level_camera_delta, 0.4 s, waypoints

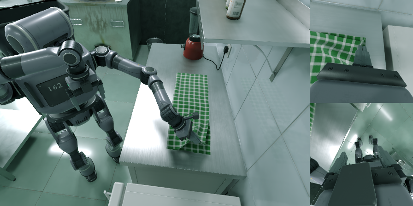R -259 487 480, 0 100 0, -79 0 -61, 94. L 196 733 448, 67 71 -21, -27 -3 -96, 2. Camera 1704, -1 72 69, 100 1 0

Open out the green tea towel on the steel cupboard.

R500500500 L442447512498464531501
